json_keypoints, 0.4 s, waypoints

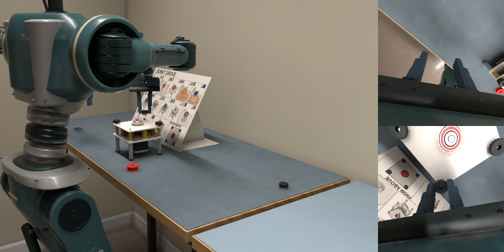R 424 150 145, 0 0 -100, -84 55 0, 24. L 296 374 162, 0 0 -100, 34 -94 0, 50. Base. Camera -480 -1050 455, 67 71 -24, 73 -69 0
{"right": {"points": [424.4, 150.1, 264.7, 442.3, 137.8, 144.7, 405.6, 161.7, 144.7]}, "left": {"points": [295.7, 374.4, 282.5, 308.1, 341.3, 162.5, 284.1, 407.2, 162.4]}, "base": [0.0, 0.0, 0.000]}

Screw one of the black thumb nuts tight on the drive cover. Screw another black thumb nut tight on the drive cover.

{"right": {"points": [425.3, 156.0, 255.3, 438.9, 147.3, 135.3, 412.0, 164.5, 135.3]}, "left": {"points": [295.8, 374.3, 282.4, 307.8, 341.2, 162.5, 284.4, 407.4, 162.4]}, "base": [-0.1, 0.1, 0.000]}
